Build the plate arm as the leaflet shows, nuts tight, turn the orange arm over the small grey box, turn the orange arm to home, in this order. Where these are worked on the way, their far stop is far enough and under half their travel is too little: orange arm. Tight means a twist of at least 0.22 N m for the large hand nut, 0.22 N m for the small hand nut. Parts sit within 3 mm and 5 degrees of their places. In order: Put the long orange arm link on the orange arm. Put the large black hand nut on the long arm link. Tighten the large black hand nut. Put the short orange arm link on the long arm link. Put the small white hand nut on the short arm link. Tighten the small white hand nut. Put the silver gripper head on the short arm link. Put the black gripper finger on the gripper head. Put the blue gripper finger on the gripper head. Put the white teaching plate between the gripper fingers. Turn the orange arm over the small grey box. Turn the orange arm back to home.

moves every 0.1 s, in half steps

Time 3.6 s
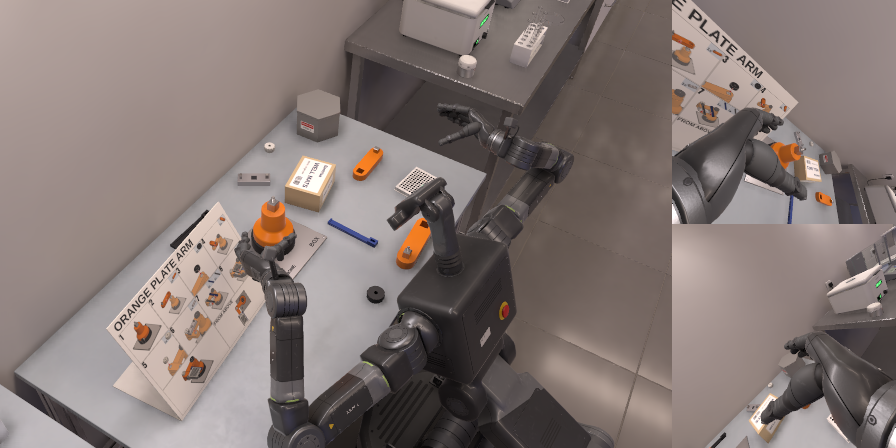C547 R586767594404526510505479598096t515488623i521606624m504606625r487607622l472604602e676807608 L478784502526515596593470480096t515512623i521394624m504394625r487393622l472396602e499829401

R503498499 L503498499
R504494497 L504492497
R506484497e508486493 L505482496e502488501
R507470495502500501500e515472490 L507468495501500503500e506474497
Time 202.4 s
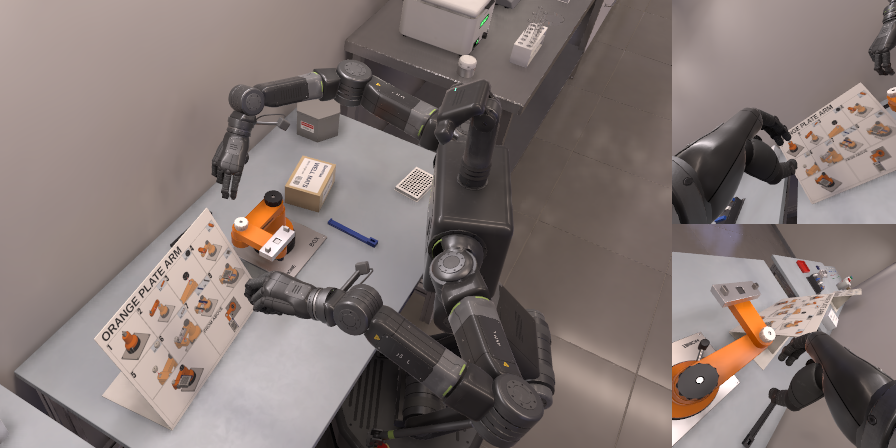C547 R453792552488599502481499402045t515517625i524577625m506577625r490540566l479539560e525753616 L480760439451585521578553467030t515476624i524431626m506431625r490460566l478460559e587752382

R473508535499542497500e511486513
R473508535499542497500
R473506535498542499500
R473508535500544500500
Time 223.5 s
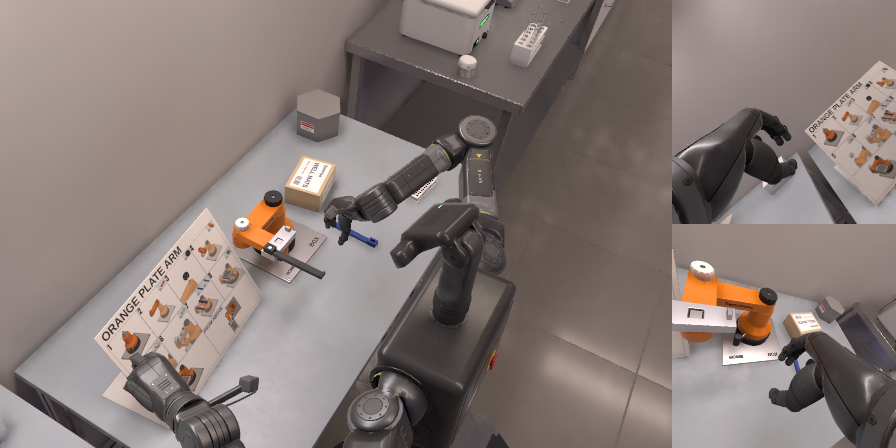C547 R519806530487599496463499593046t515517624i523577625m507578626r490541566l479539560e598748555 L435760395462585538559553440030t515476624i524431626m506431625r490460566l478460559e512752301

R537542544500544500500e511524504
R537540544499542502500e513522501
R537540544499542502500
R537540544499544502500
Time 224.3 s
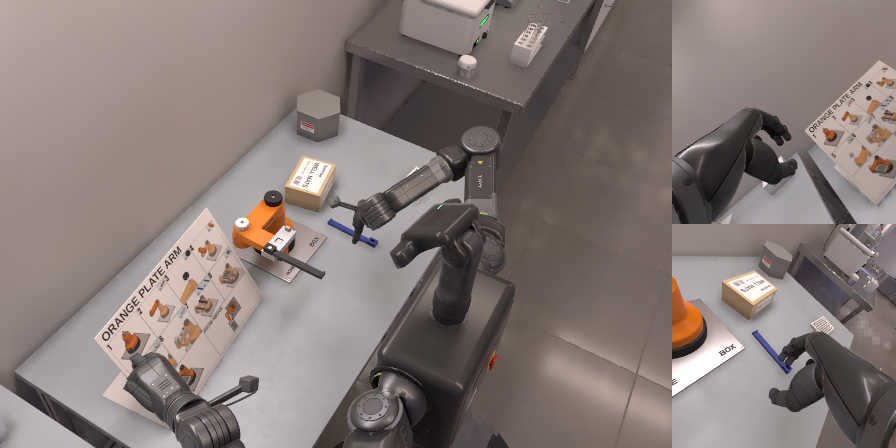C547 R533822546485599503516500599046t515517624i523577625m507578626r490541566l479539560e604757556 L435760395463585538560553440030t515476624i524431626m506431625r490460566l478460559e512752301

R545548551502544501500
R547554554501544503500
R548560557499540502500
R544560552499530502500
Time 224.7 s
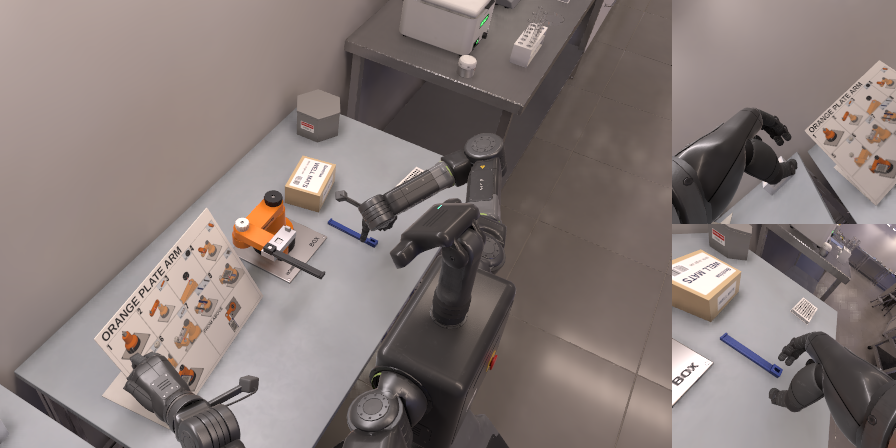C547 R542832556485599507544500590046t515517624i523577625m507578626r490541566l479539560e608761555 L435760395463585538560553440030t515476624i524431626m506431625r490460566l478460559e512752301

R533550539500518500500
R519530522
hold
hold
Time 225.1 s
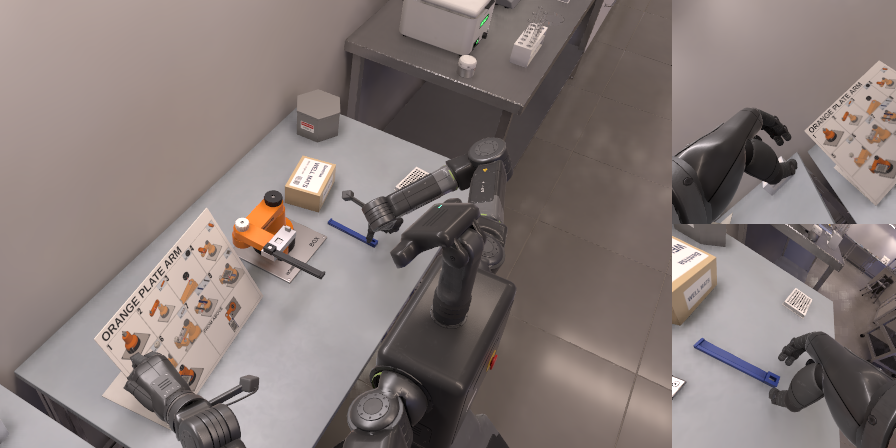C547 R548840563486599509554500584046t515517624i523577625m507578626r490541566l479539560e611764555 L435760395462585538560553440030t515476624i524431626m506431625r490460566l478460559e512752301

hold
hold
R497500501500502500500
R497502501t500504500i500497500m500496499
R496520503t500506500i500495500m500494499e490512501
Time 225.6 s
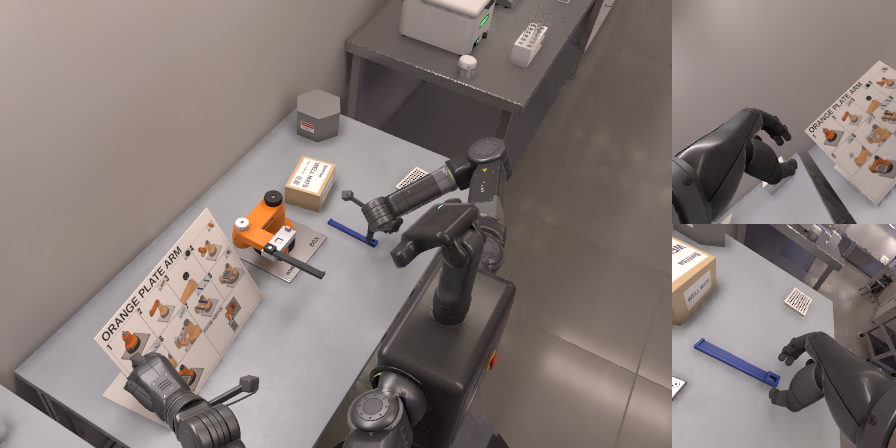C547 R548840563486599509554500584044t515517624i523577626m507577626r490541566l479539560e611763555 L435760395462585538560553440030t515476624i524431626m506431625r490460566l478460559e512752301

R496538503502500501500i500495500e489518503
R498548503t500504500i500495500m500495500e487526502
R499540502t500504500i500495500m500496500e492518502
R500524500i500495500m500496500e490508501
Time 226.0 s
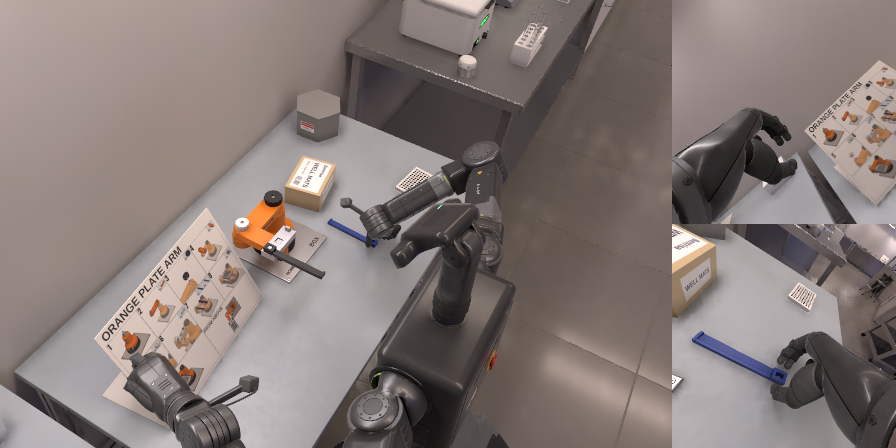C547 R548848563485598510554500584031t515524624i523570626m507570625r490541566l479539560e608767555 L435760395463585538560553440030t515476624i524431626m506431625r490460566l478460559e512752301

Rt500504500i500495500m500496500e497502501
Rt500504500i500495500m500496500
Rt500504500i500494500m500496500 L499500502
Rt500504500i500494500m500496500
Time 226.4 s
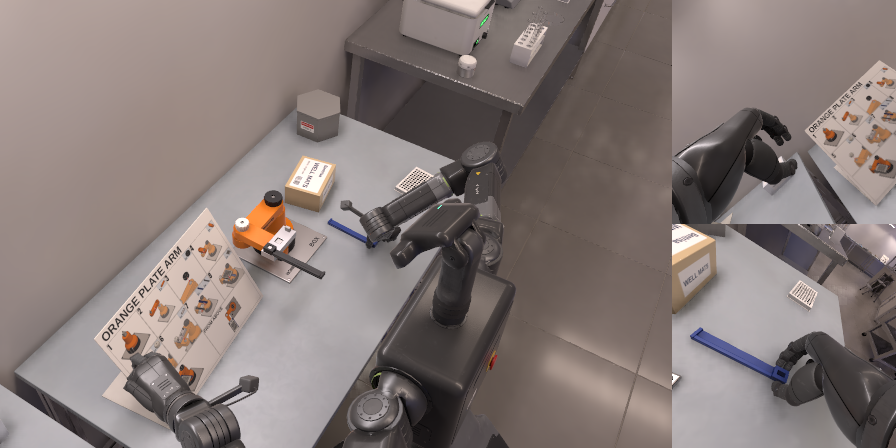C547 R548849563485598510554500584022t515528624i524564626m507565625r490541566l479539560e608768555 L435760395462585538560553440030t515476624i524431626m506431625r490460566l478460559e512752301

Rt500504500i500494500m500496500
Rt500499500i500499500m500496501
Ri500500499m500495500
Rt501514496i499492497m499496497r500500499l500500499
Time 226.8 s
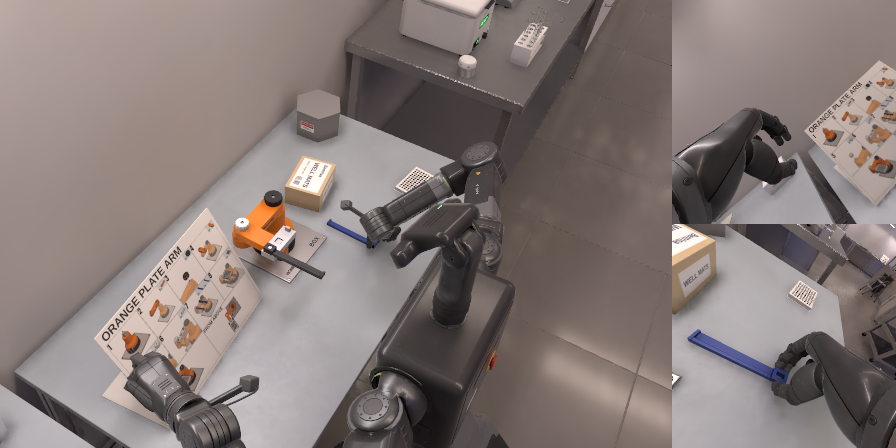C547 R548849563485598510554500584018t515528625i524561626m507561626r490541566l479539560e608768555 L435760395462585538560553440030t515476624i524431626m506431625r490460566l478460559e512752301

Rt503528490i498486495m499492495r500500497l500500497
Rt504536485i497482494m499487493
Ri496482493r500500497l501500497
Rt504533486m499486493r500500497
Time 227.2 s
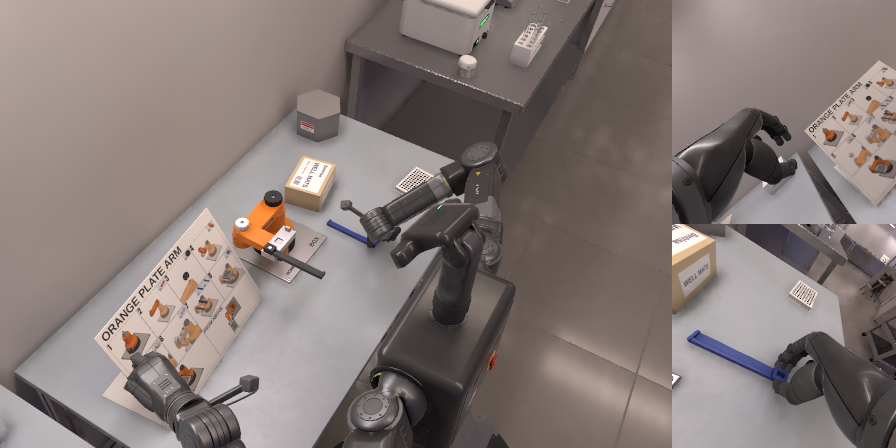C547 R548849563485598510554500584014t515531624i524560626m506561625r490540563l479539556e608768555 L435760395463585538560553440030t515476624i524431626m506431625r490460566l478460559e512752301

Ri497481492l501501498
Rr500500497l500501498
R499492502
R499476502r500501497l500500498
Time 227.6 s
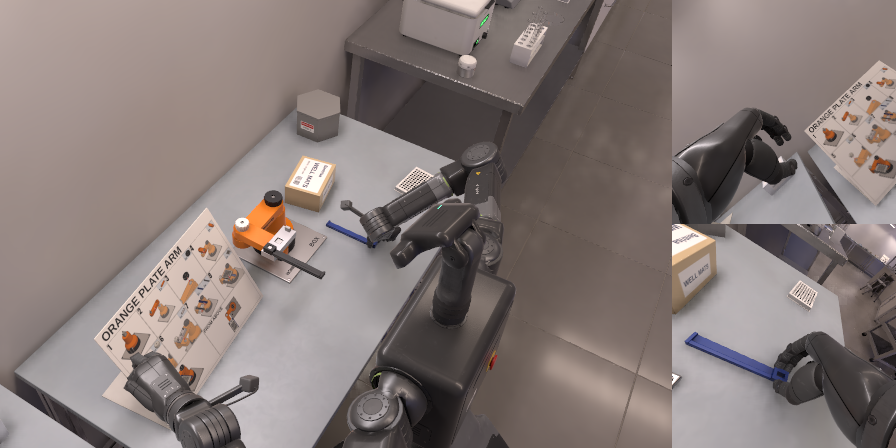C547 R548849563485598510554500584014t514531624i525559626m506561625r490540560l479540554e608768555 L435760395463585538560553440030t515476624i524431626m506431625r490460566l478460559e512752301

R497452501500496500500
R499430502500488500500r500501498l500501498
R500416500500476500500
R502416501500466500500
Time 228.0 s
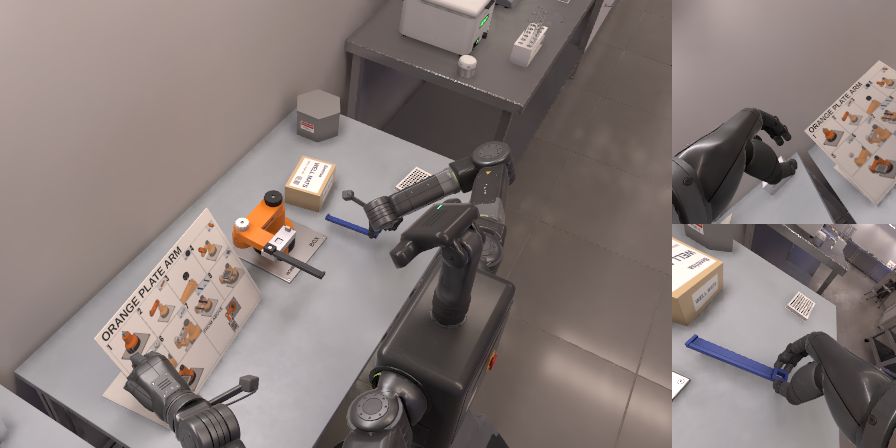C547 R548839563485598509550500587014t514531624i525559626m506561625r490541557l478541552e615765554 L435760395463585538560553440030t515476624i524431626m506431625r490460566l478460559e512752301

R498422499500460500500r500501499
R496428500500456500500
R494436499500456500500
R491440500500456500500
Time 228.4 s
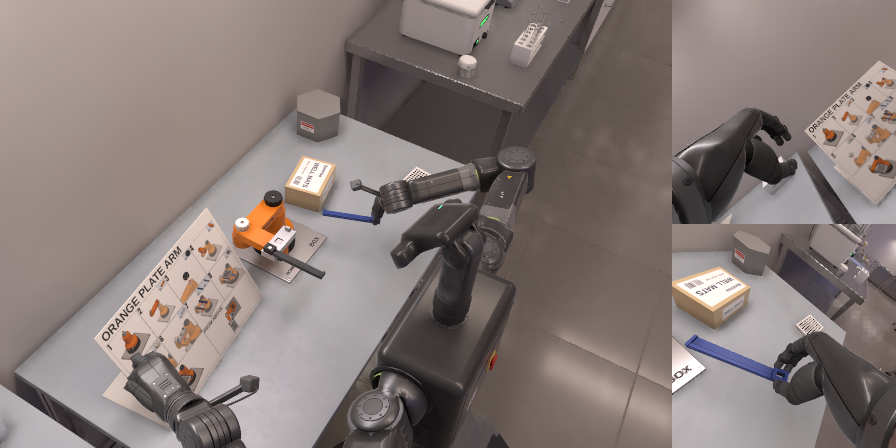C547 R547823562483598504522500598014t514531624i525559626m506561625r490542556l478541551e627765549 L435760395462585538560553440030t515476624i524431626m506431625r490460566l478460559e512752301

R489444496500458500500
R485446494500456500500
R483450493500456500500
R480452491500456500500t506533486i495481492r500501499
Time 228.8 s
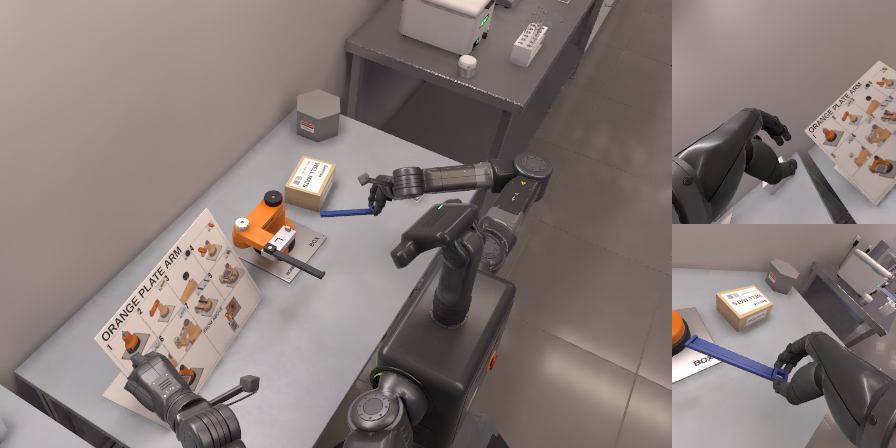C547 R545812561482598499493500600014t514531624i525559626m506561625r490542556l478541551e634766545 L435760395462585538560553440030t515476624i524431626m506431625r490460566l478460559e512752301

R476452489502458501500
R474454490502458501500
R470456488500458500500
R468458484500456500500
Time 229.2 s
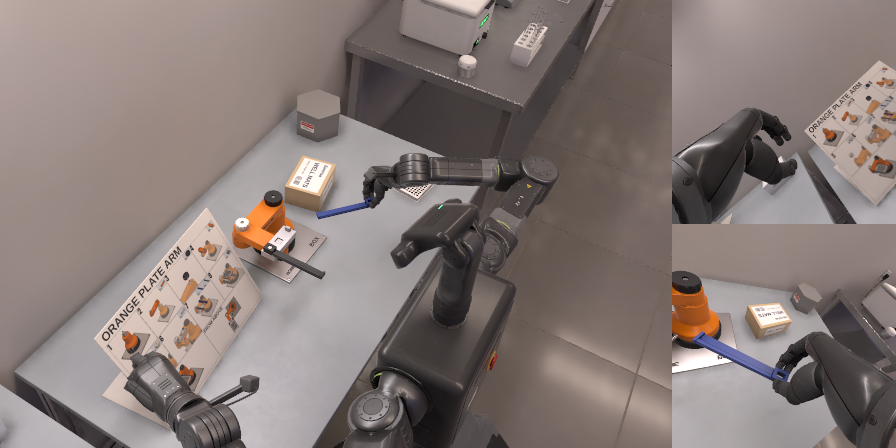C547 R541804559483598495465499594014t515531624i522560626m505560624r490543556l478541551e636766544 L435760395462585538560553440030t515476624i524431626m506431625r490460566l478460559e512752301

R465462480500456500500
R462462481500456500500
R457464478500456500500
R454466476500458500500
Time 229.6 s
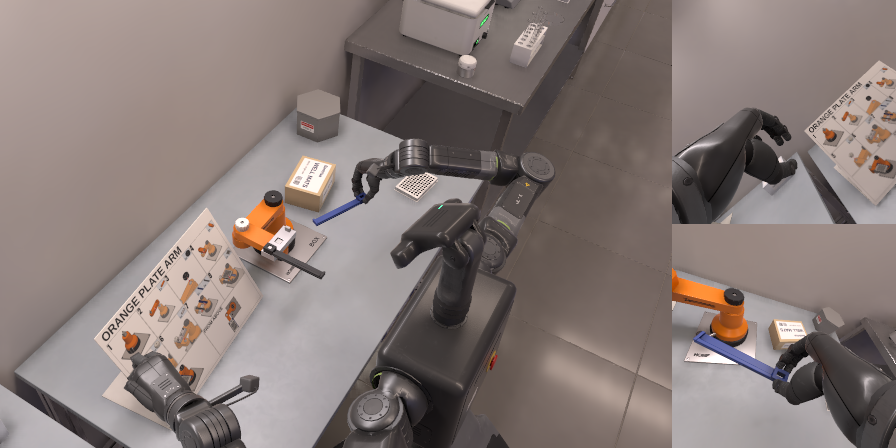C547 R534796554486599490439499579014t515531624i522560626m505560624r490543556l478541551e633765545 L435760395462585538560553440030t515476624i524431626m506431625r490460566l478460559e512752301

R448468471499458502500
R443468470499458502500
R442472468500462500500
R446476470500468500500
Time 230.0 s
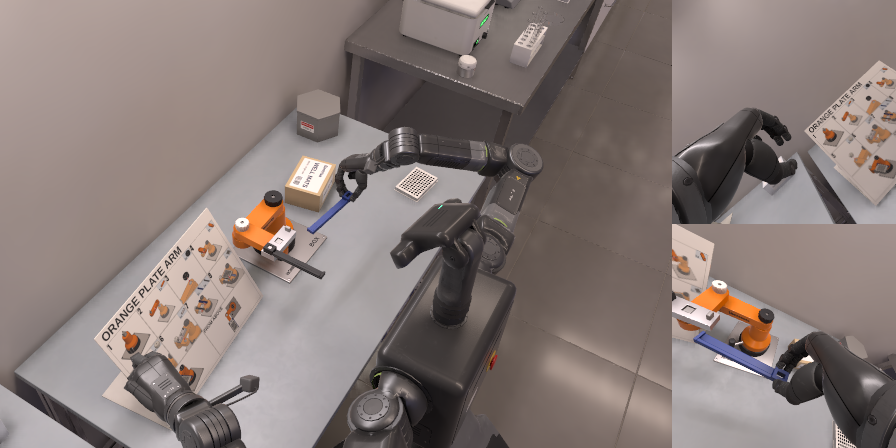C547 R525791549488598487421499562014t515531624i522560626m505560624r490543556l478541551e625762550 L435760395462585538560553440030t515476624i524431626m506431625r490460566l478460559e512752301

R460484477500480500500t504533486m500488495e465478513 Le500500500
R478492490
hold
hold
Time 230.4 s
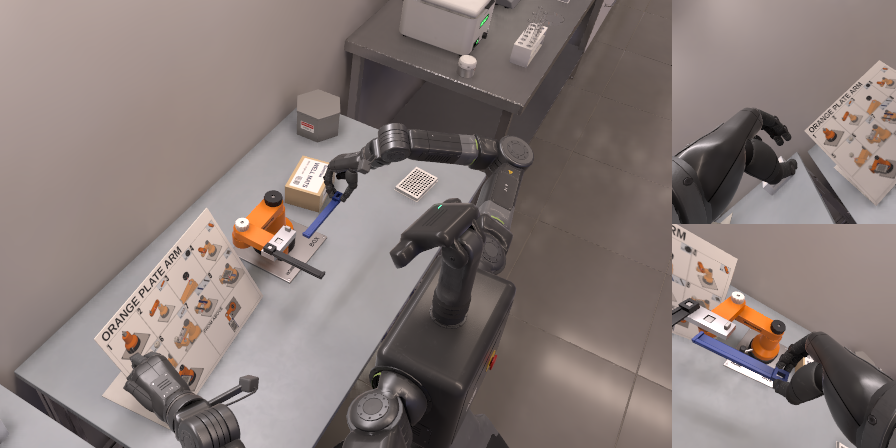C547 R518788545490599486415499552014t514531624i522560626m505560625r490543556l478541551e620759552 L435760395462585538560553440030t515476624i524431626m506431625r490460566l478460559e512752301

hold
hold
B499505499
B498512499
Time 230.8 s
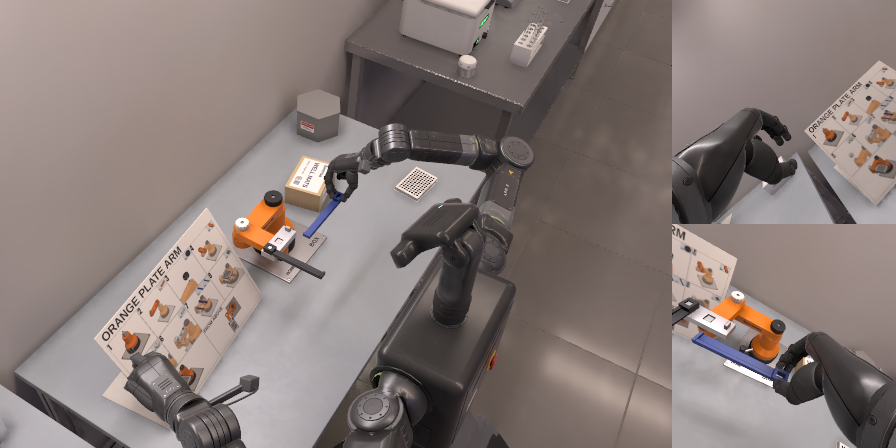C547 R519788545490599486415499552014t514531624i522560626m505560625r490543556l478541551e620759551 L435760395462585538560553440030t515476624i524431626m506431625r490460566l478460559e512752301

B498513498
hold
hold
hold
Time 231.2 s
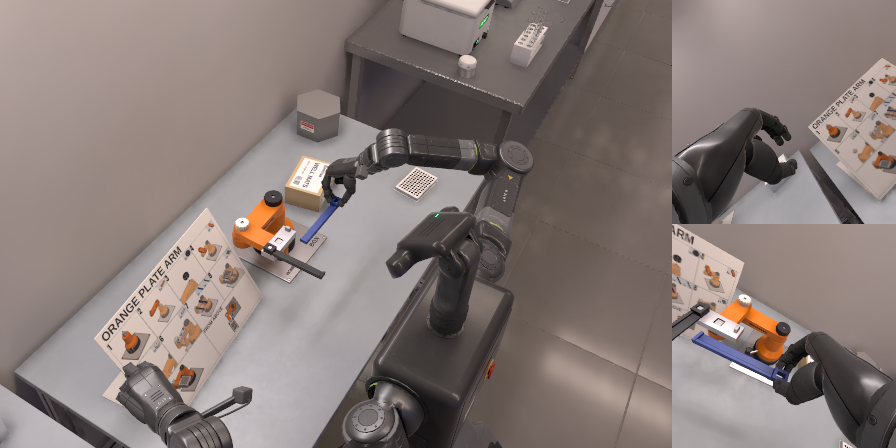C547 R517788541490599487415498553014t514531624i522560626m505560625r490543556l478541551e620759548 L433761390463585538559553440030t515476624i524431626m506431625r490460566l478460559e510752297

R503504511497500501500
hold
hold
Rt504532486i498479491m500487494
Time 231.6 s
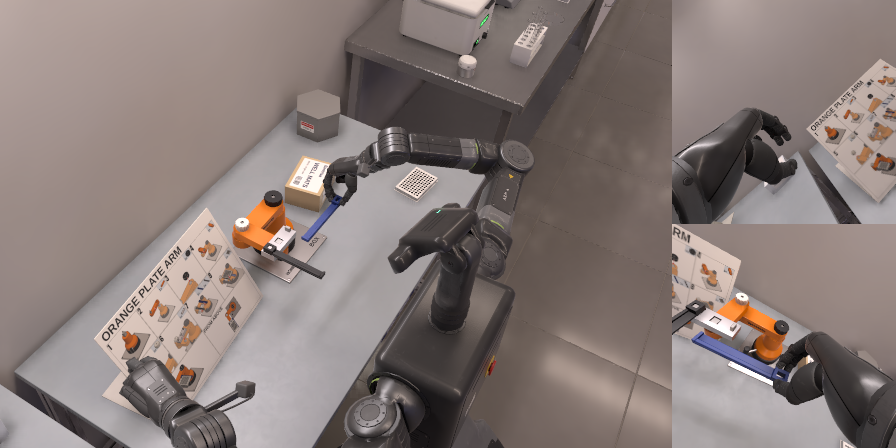C547 R518789542490598485415499553014t514531624i522560626m505560625r490543556l478541551e620759548 L434760392463585538559553439030t515476624i524431626m506431625r490460566l478460559e510752298

hold
hold
hold
R490500497500492500500
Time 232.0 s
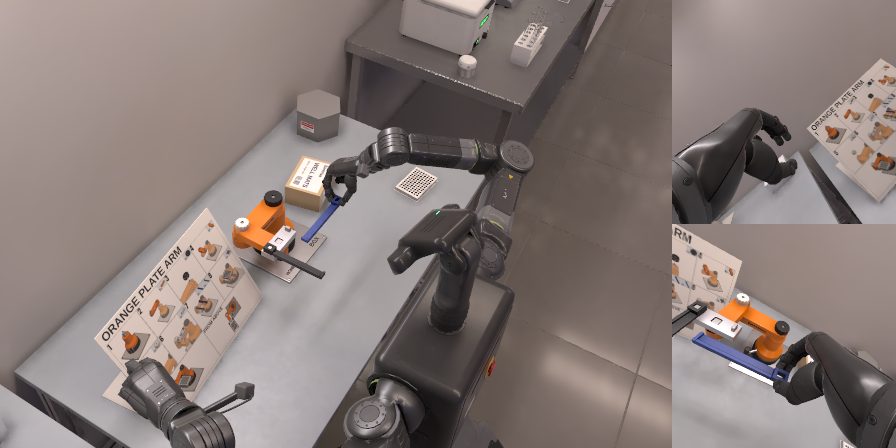C547 R518789542490598486415499553014t514531624i521560626m506560625r490543556l478541551e620759548 L434760392463585538559553439030t515476624i524431626m506431625r490460566l478460559e510752298

R482500492500482500500
R473498487500472500500
R471498486500466500500
R471498486500460500500
